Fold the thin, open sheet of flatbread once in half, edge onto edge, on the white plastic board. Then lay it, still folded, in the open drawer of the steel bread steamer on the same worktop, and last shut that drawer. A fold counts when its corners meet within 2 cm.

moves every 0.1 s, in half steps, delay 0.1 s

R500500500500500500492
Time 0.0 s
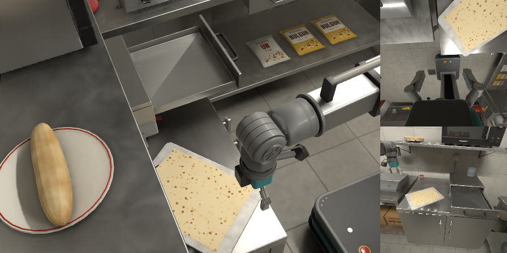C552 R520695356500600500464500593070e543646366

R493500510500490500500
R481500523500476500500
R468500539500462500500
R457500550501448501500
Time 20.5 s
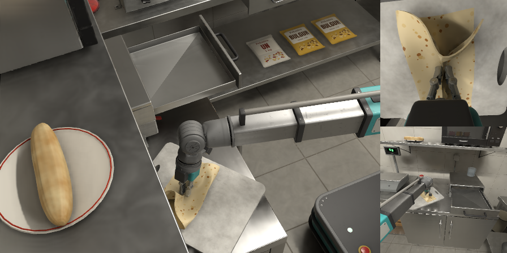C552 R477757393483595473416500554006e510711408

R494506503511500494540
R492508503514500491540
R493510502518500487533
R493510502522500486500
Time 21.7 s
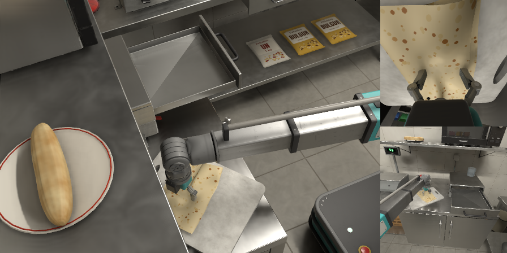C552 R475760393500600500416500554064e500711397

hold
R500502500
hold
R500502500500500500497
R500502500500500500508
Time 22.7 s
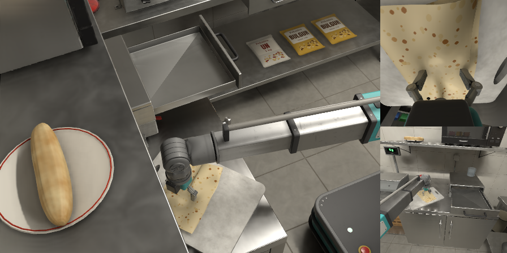C552 R475760393500600500416500554065e500712396

R500498500473500516500
R501494501473500516500
R501494501479500513490
R500496500485500510490
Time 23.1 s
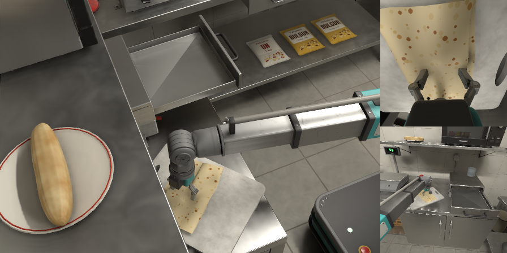C552 R475760393492599486416500554059e504712403

R500498500490500507490
R500500500494500503490
hold
hold
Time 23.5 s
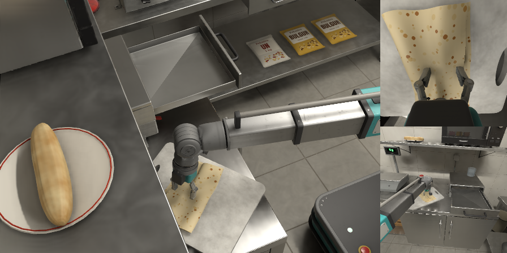C552 R476759393486597479416500554049e507712406

hold
R497502500499500499496
R499502499497500500490
R500500500494500503500
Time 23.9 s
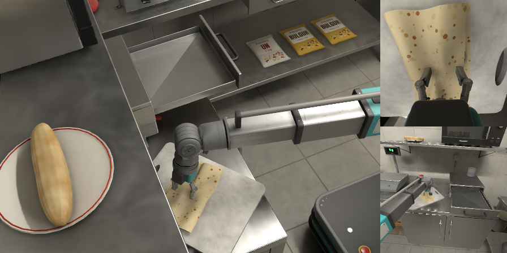C552 R476758393486597478416500554047e507712406

R500500500492500503490
R500500500493500502490
R499500499496500501490
R500500497497500500490
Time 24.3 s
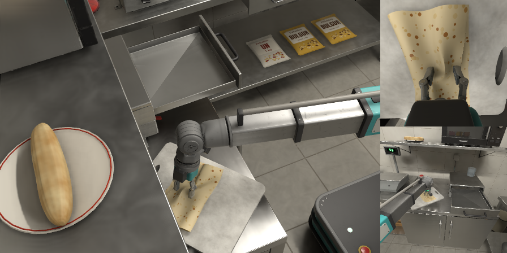C552 R476758394483595474416500554036e509712408

R500500497497500500490
R500500497499498501490
R500502497499498501490
R500502497500500500490
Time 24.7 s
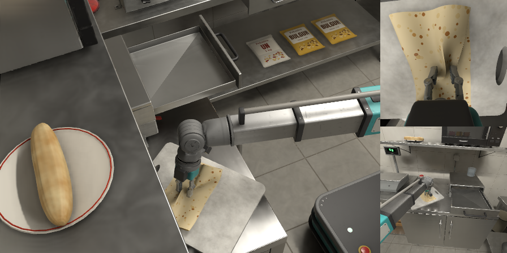C552 R476758394482594472416500554021e510712409

R499502499500500500491
R500502497500500500492
R500502497500500500494
hold
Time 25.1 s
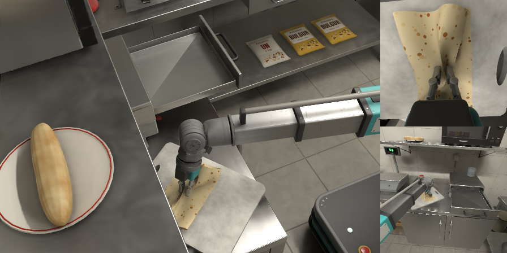C552 R477758393482594471415500553007e510712409

hold
hold
hold
hold
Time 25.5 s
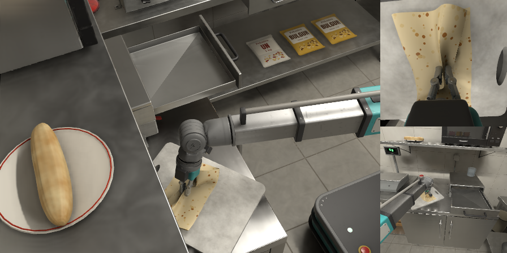C552 R477758393482594472415500553004e511712409

hold
hold
R499502499500500500500
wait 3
R499502499500500500511
R499500499499500499500
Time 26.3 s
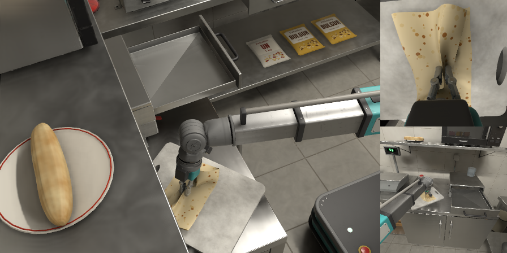C552 R477758393481594472415499553004e511712409

R500500497497500500519
hold
R500500497500500500518
R499502499501500499500
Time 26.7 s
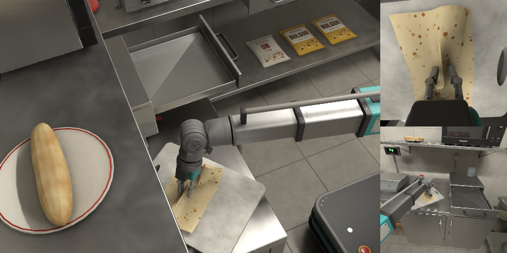C552 R477758393481594471415500553023e511712409

R499502499503500497517
R499502499503500497500
R500502497506500497515
R501504499507500496500
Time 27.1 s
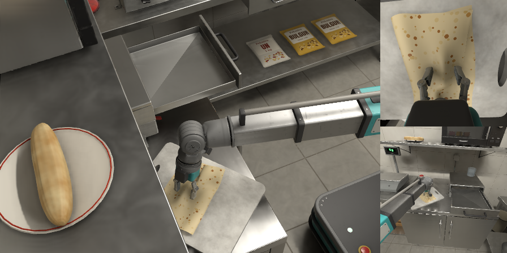C552 R477758393483595472415500553044e510712408

R500504500508500494510
R499504499508500494500
R499504499508500494508
R499504499511500494500
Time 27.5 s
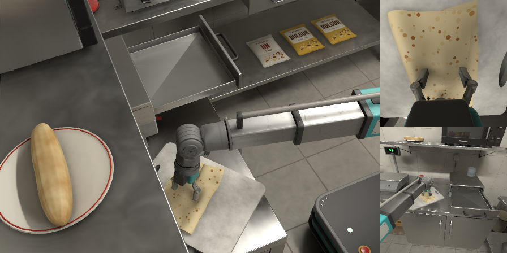C552 R477759392487597478415500553058e508712405

R499504499513500493500
R501504499510500493500
R500502500507500496500
hold
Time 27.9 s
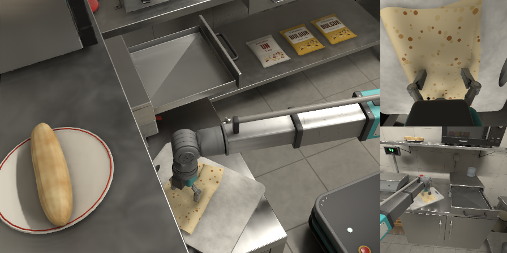C552 R476760392491599486415500553065e506712402

hold
R500496500487500507500
R501490499473500516500
R503482500468500519497
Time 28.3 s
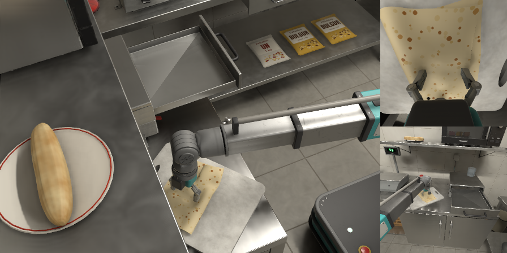C552 R476760392490598484415500553065e506712403

R504478499468500519495
R510474496468498519500
R518474490472498517496
R527478487478496514500
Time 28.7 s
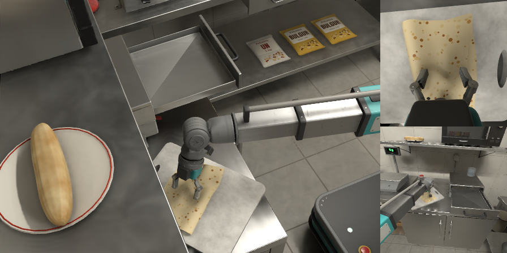C552 R477755392476589461415500553059e514712412

R532484484486496509500
R531494483496496501500
R525504483506496497500
R517516488514496491500
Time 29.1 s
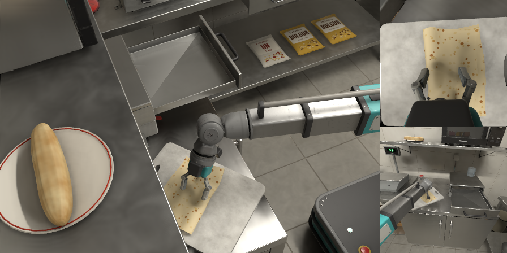C552 R483752389471583452414500551056e523712413

R510522493521498487500
R504522496524500487500
R501518499524500487500
R500510500515500493500
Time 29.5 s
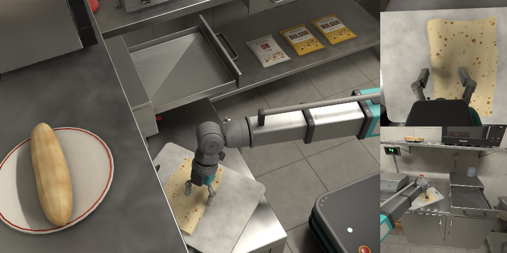C552 R486756386480591463413500549056e521712407

hold
hold
hold
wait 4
R500504500508500494500
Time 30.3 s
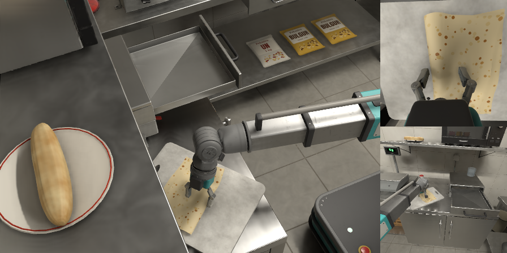C552 R486758386483594469413500549056e520712404

R500510500518500490500
R499508499518500490500
R500504500513500493500
hold
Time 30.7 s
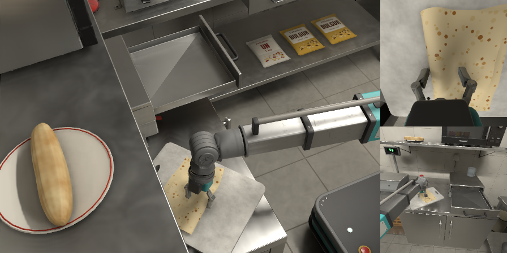C552 R486759386488597478413500549057e517712400

R500502500
hold
hold
R500500500497500500492
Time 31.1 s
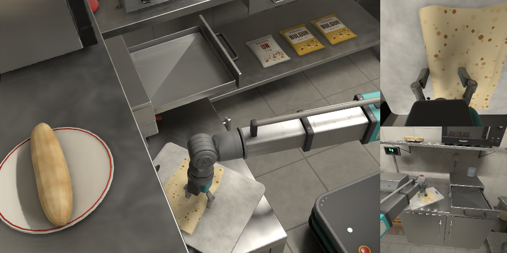C552 R486759386489598481413499549057e516712399

R499498501493500502485
R496498504492500503500
R496498504492500503490
R494498503492500500490
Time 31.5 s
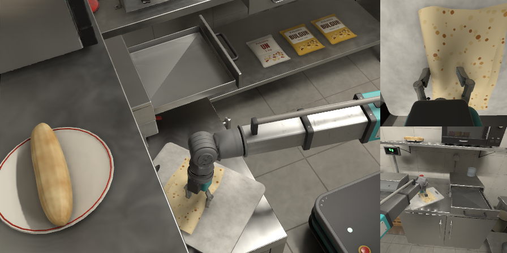C552 R486759387487597479413499549052e517712401

R493498504492500500490
R492498506493500502490
R493498504494500500490
R492498503496500499490
